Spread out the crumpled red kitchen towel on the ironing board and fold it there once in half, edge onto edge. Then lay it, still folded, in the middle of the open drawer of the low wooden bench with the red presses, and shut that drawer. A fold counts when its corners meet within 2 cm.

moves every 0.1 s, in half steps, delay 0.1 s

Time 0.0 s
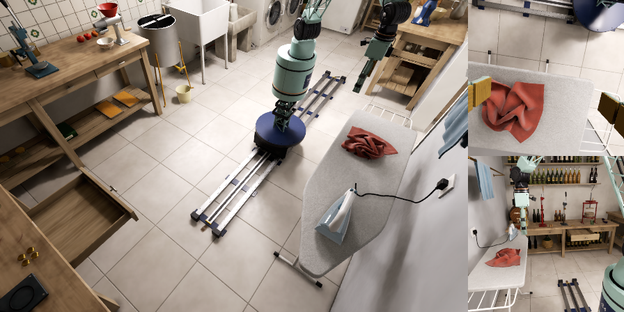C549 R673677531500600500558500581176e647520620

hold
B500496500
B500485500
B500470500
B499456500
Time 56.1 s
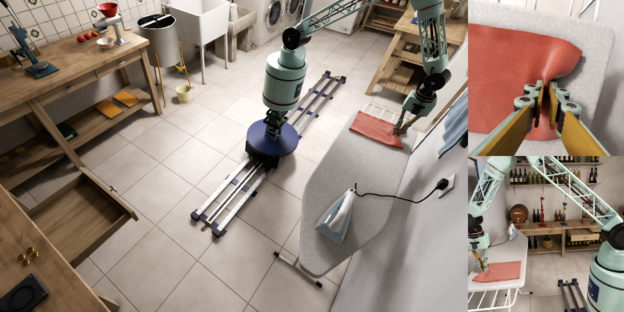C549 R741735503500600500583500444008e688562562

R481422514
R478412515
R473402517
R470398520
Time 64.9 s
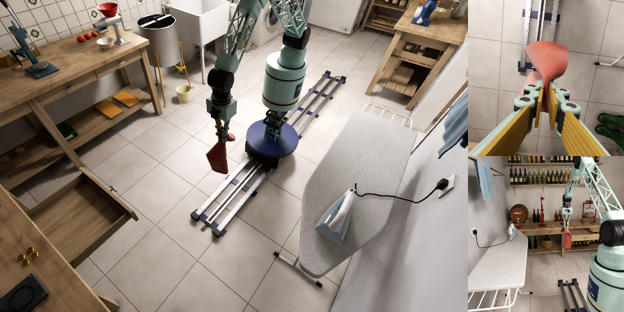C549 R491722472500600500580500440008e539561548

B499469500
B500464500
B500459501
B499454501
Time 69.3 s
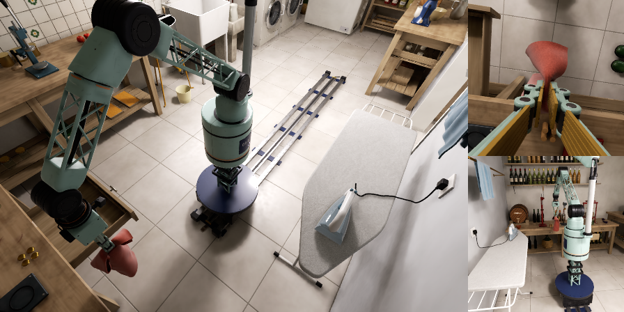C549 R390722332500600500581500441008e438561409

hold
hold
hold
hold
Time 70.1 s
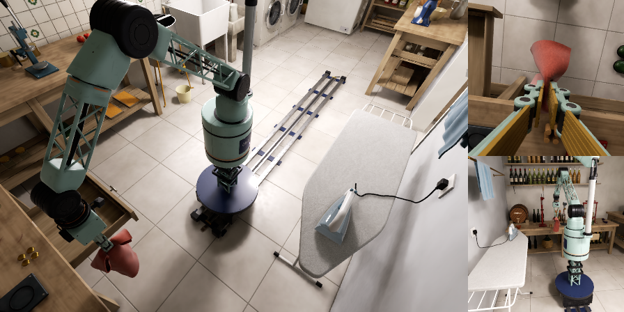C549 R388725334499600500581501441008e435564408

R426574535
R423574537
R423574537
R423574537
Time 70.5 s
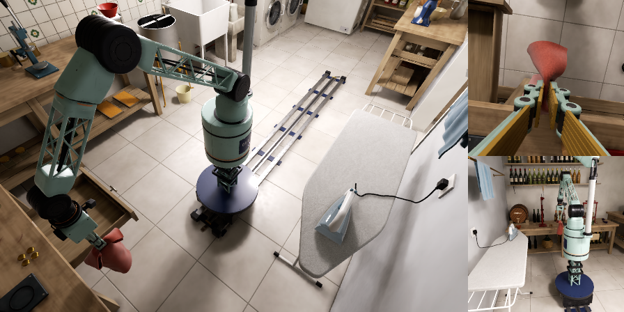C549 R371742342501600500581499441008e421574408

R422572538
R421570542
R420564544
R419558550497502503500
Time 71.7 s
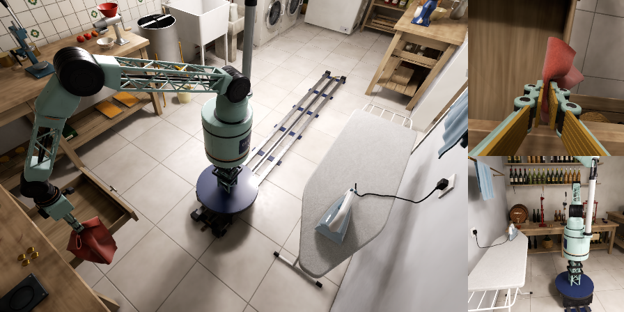C549 R319776374503600492580493441008e381604426

R421530557493500501500
R423528558493502501500
R423528558493502501500
R423528558493500501500
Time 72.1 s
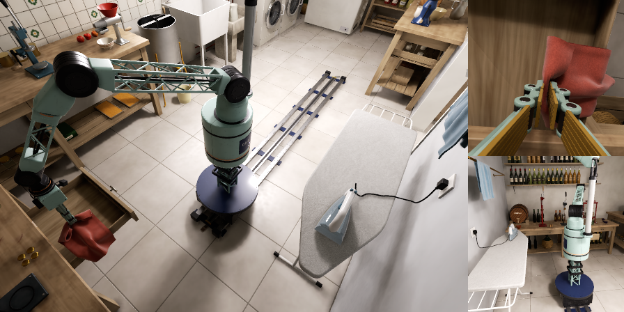C549 R302783387504599488580489442008e370613437

R421528557490500502500
R423530556490500502500
R426534555491502500500
R429538552491502500500
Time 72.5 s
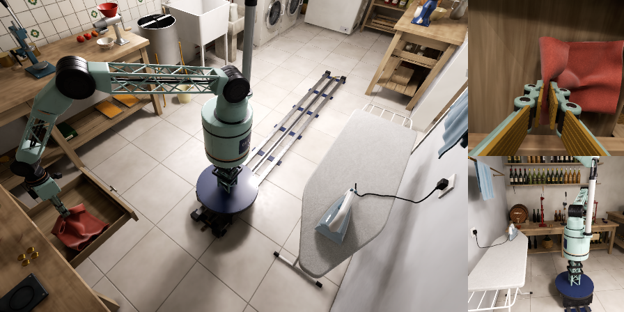C549 R286789399505598483581486443008e360624449

R436546547487500501500
R448550539485500500500
R455554533485502500500
R464552528487502501500
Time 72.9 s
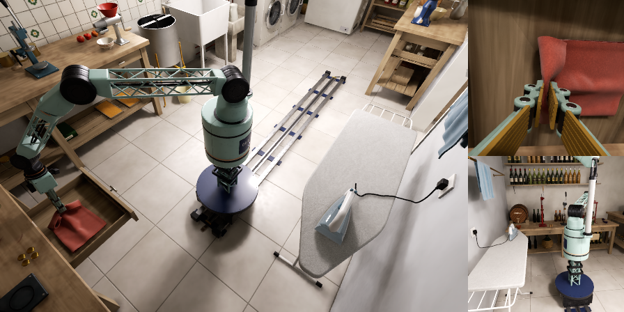C549 R272798409507597476580480444008e352639459

R474546519
R482538512
R491520505
R497508501
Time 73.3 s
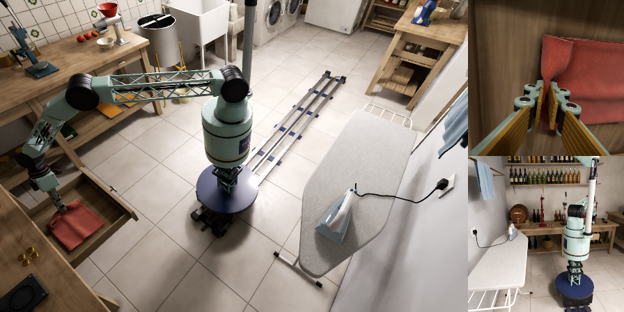C549 R266808414507595470580477445008e348652466

hold
hold
hold
hold
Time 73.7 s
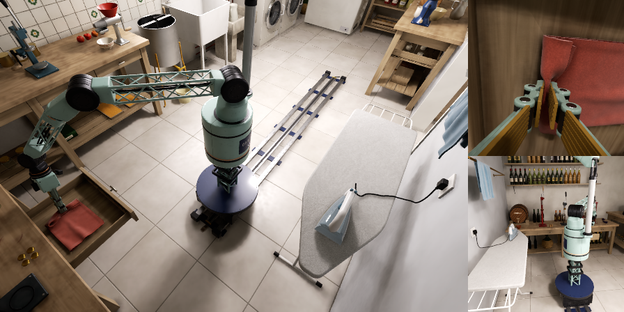C549 R266809414506595470580477444008e348652466

hold
R500500500500500500511
hold
hold
hold
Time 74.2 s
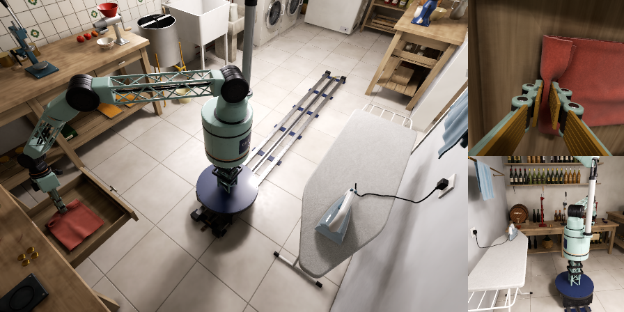C549 R266809414506595470580477444018e348652466

R500500500498500499524
hold
R500500500500500500500
hold
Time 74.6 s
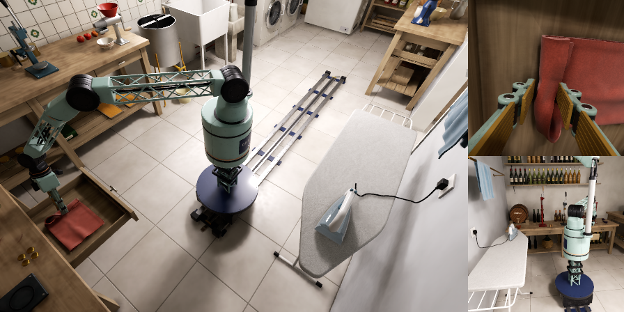C549 R266809414506595469580477444044e347653466

R494500504
R475496518
R459486530500500500507
R461464531
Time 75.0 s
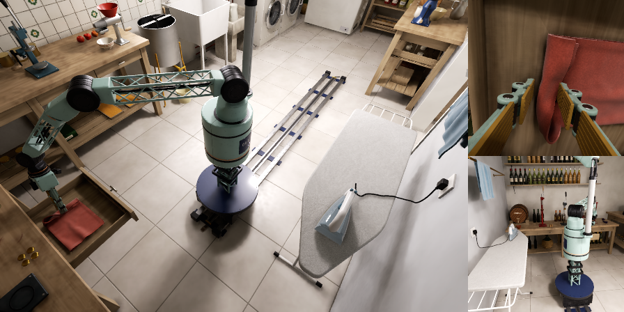C549 R263808416506595470580477444044e347654467

R472440520500500500520
R491412507
R511398496502500501526
R531398489506500501500
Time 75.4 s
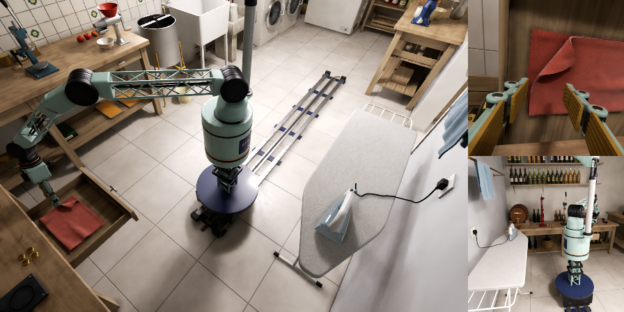C549 R258794420506595470580477444068e347649471

R543410486511500500536
R557424483517498501500
R569428482521498502540
R575432478523498501500
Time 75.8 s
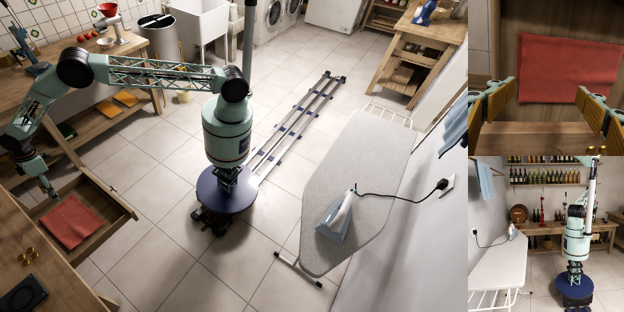C549 R268775417503597477580484443114e353624466

R574434480524500500539
R574434480524500500500
R573436482522498501531
R564442484520498500500
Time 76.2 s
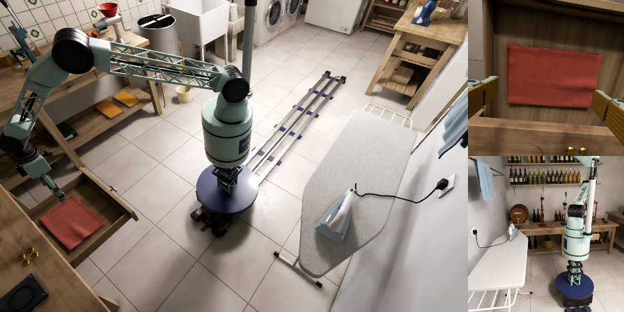C549 R284761413500600490580494441164e365602457

R549458487518500499500
R528478490512500497500
hold
hold
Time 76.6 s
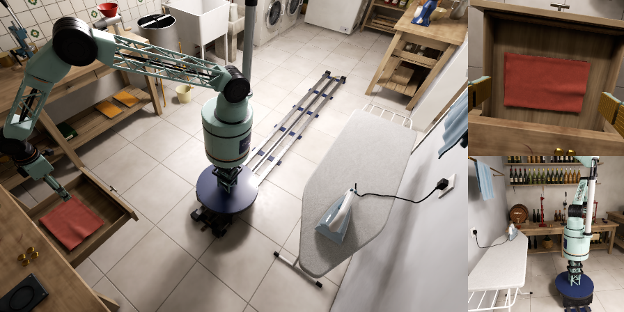C549 R292753411498600499580501441176e374591450

hold
hold
R503502503
R519508521501496507500
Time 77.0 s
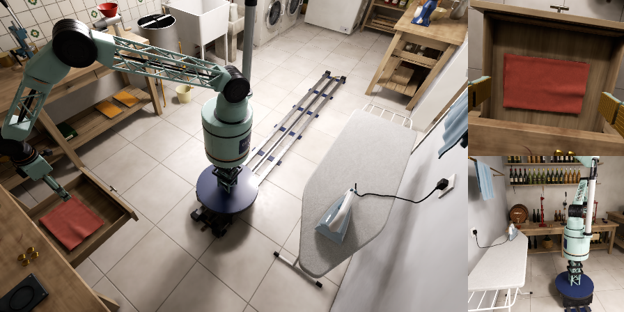C549 R292754411500600500581500441176e373593450

R536516544503494514500
R553522564502494516500
R560526578501494513500
R566528585500494509500
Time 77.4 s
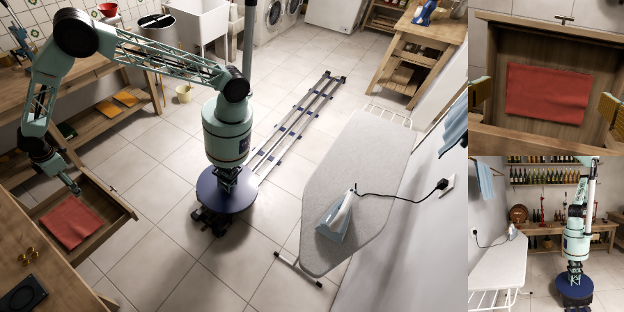C549 R298757419492600501582507443176e377585452

R566528583501496507500
R566530583499496506500
R566530583498496506500
R567530586496498505500
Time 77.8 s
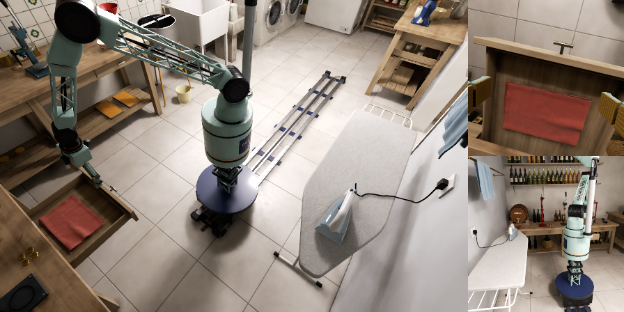C549 R312763436484599499584513447176e379577460

R565536582494500504500
R557546575490500502500
R551556563488500502482
R540560543488500503500
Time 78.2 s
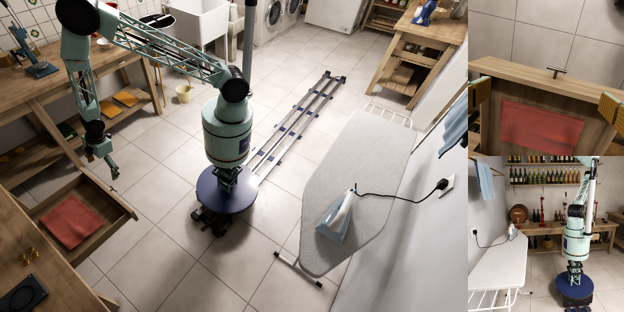C549 R327772455479597491584514447176e376575471

R527556523484500506466
R512552512482500507500
R506556507478498506460
R502560501475498507500
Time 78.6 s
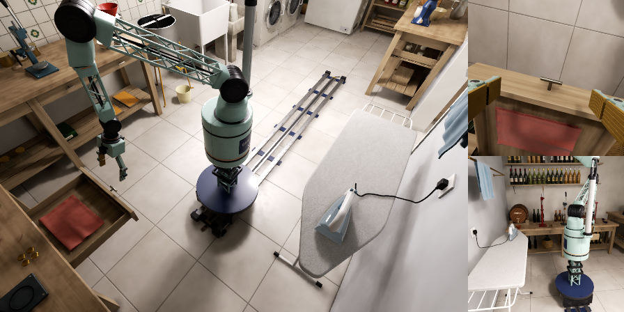C549 R332784460474594480583512446145e367585479

R499562497473500508473
R499564497471502507500
R499564497470504509483
R498558499467504510500
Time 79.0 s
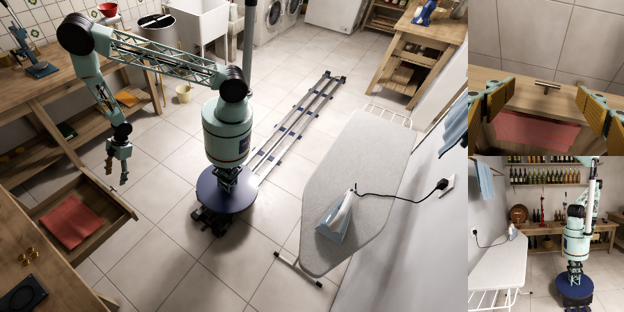C549 R332797460469588464582506443107e356602488

R498544499468504508500
R498524499478502506500
hold
hold
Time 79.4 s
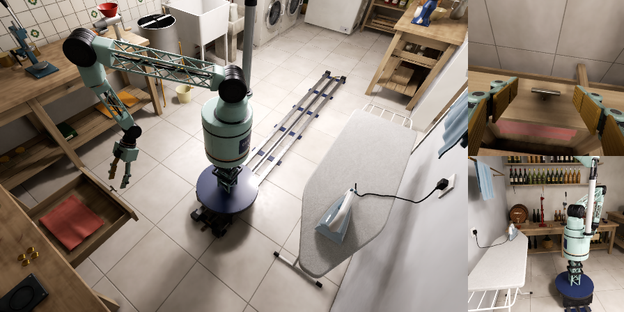C549 R332805459464579451581500441100e348620499

hold
R487506484
R475510467
R466512453
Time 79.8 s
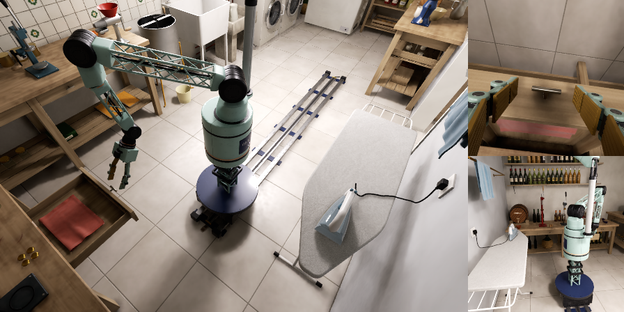C549 R330805457464579450581500441100e348621499

R460508446499500502500
R452506434497500503500
R446506424493502506500
R438504412490500509497
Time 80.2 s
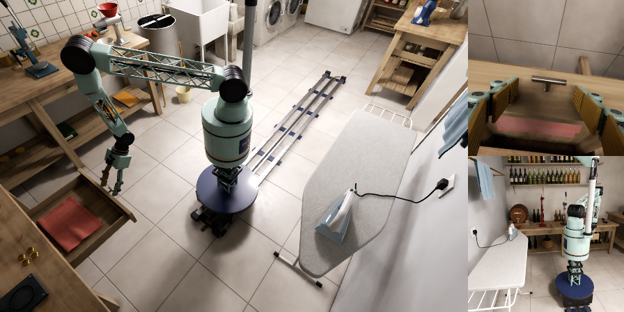C549 R321807445463578449581499441100e348623489

R437504414490500509490
R438502417490500509490
R439504415492500509500
R441504416489500510509
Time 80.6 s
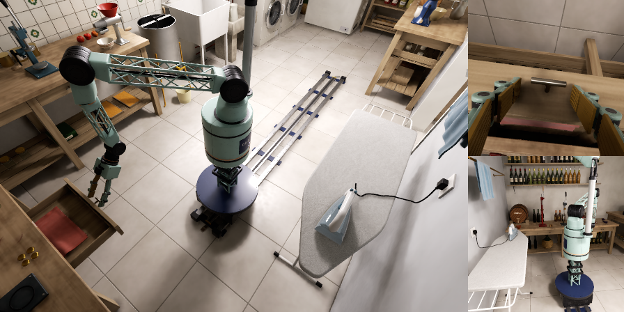C549 R309808430460573445580499441091e349628478

R441504416490500509500
R440502417490500509500
R440502417492500509500
R441502420492500509500
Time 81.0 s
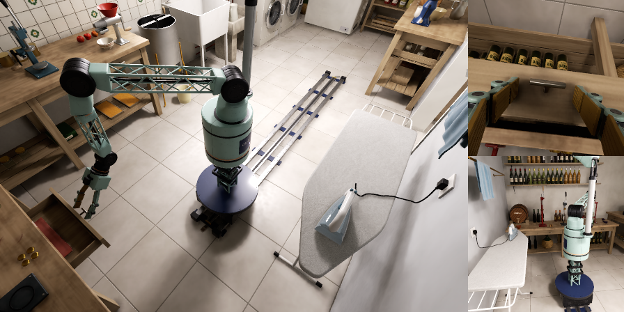C549 R295809410456567439581499441100e350635467

R445502422492500508500
R446500424492500508500
R446500424492500508500
R445500426494500508500
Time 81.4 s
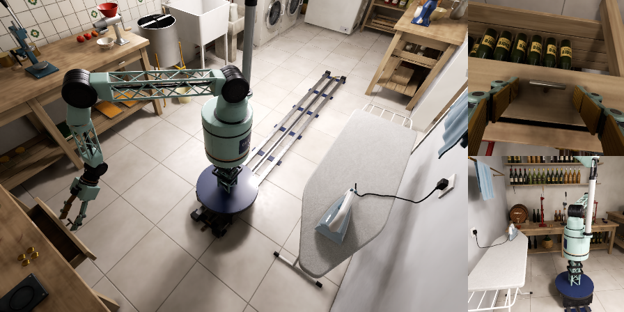C549 R283809393454562436581499441100e351642459

R447500427495500507500
R457500438495502507500
R466500453
R476498466
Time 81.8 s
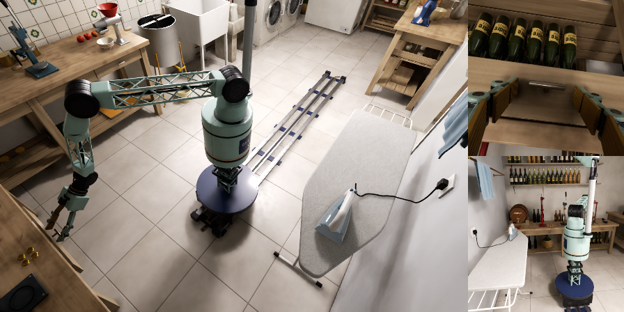C549 R273810379453559434581499441100e353649452

R478498471498500504500
R481500474
R481500474
R482500475
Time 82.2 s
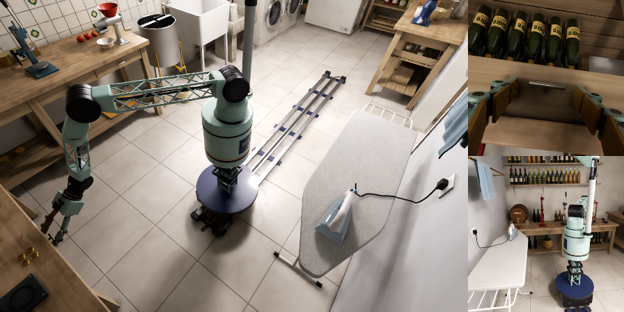C549 R269810374452558434581500441100e354653449

R482500475
R489500484
hold
hold
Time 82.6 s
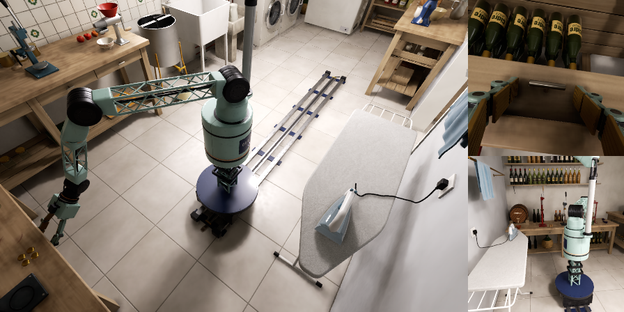C549 R265810369452558434581500441100e354655446

hold
R497500497
R496500494
R496500494
R496500494
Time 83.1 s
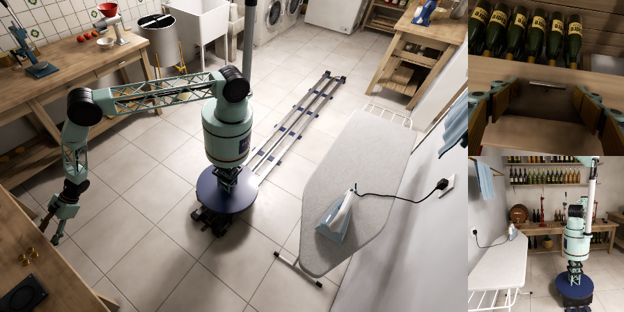C549 R265810369452558434581500441100e355655446

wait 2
R510492513500500500505
R523482532500500500515
R541470557
R553468573500498500521
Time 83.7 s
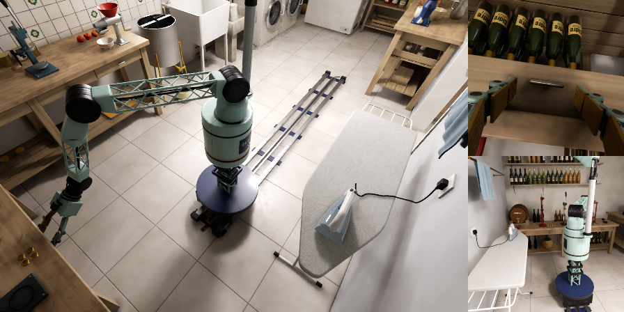C549 R269807373451557434580501440110e354652447

R558462582
R555464578499498497506
R547470564
R535480550
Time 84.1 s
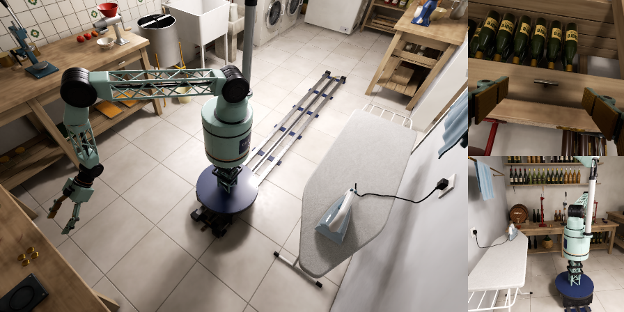C549 R280799390450557435580501440130e353639455

R519492526
hold
R500500500
hold
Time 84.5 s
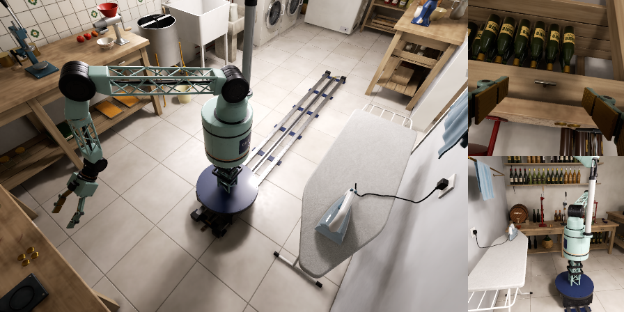C549 R284797394451557434581500441130e353634460

hold
hold
hold
hold
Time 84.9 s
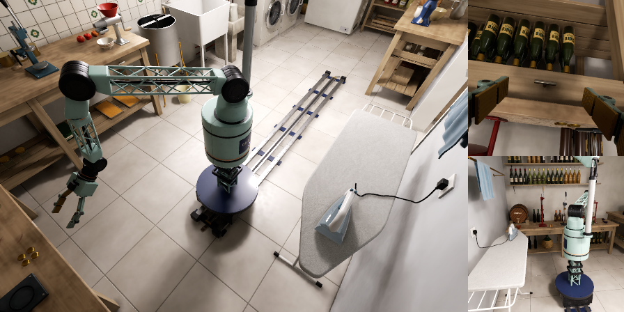C549 R284797394452557434581500441130e353634460

hold
hold
hold
hold
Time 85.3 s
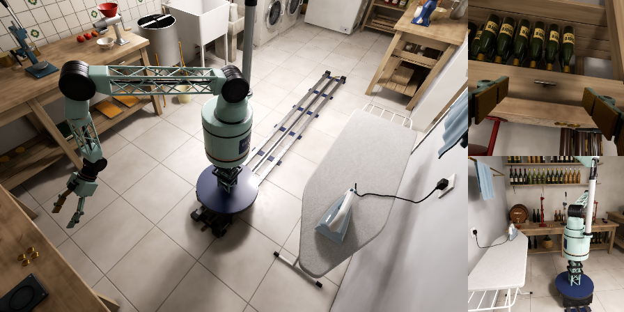C549 R284797394452557434581500441130e353634460

done
